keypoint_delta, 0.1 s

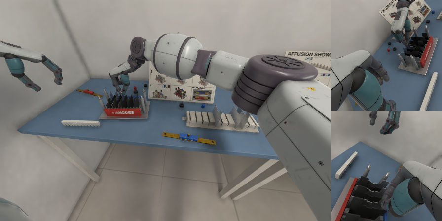R -241 315 532, -13 99 -1, -97 -12 22, 0, tips 22 50 152, 25 65 155, 9 56 78. L -506 219 433, 0 100 0, -60 0 -80, 50, tips 22 -23 153, 30 -93 154, 6 -93 154. Camera 424, 0 65 76, 100 0 0

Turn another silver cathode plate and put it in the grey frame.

R500500500t505516494i503484494m500500500 L500500500497500496502500503t500500500i500501500m500500500
